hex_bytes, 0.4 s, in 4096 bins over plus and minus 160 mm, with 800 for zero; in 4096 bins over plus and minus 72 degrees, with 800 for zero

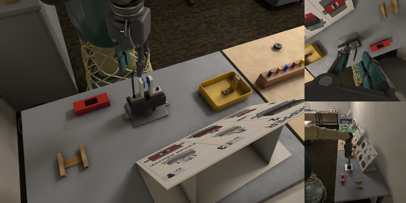R -48 385 395, -1 100 2, -95 -1 30, 34. Camera 601, 0 81 58, 100 0 0

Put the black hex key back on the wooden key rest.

7FD7FE78D800800800B24
